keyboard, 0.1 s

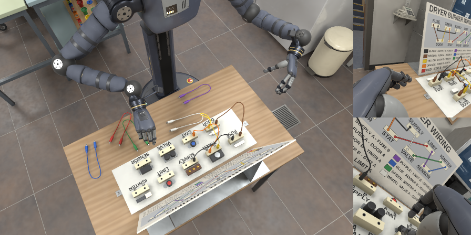R -144 1022 428, 7 89 -45, 38 -44 -81, 9, tips 15 29 124, 15 64 126, 6 43 75, -10 40 66, -22 39 59. L 380 991 690, -76 59 -27, -27 9 96, 96, tips 15 12 123, 21 -106 124, 4 -106 125, -13 -107 122, -28 -104 102. Camera 1131, -4 89 46, 100 4 0

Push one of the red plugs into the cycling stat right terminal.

R> a10 f3 w3 k2 q2 j3 x1
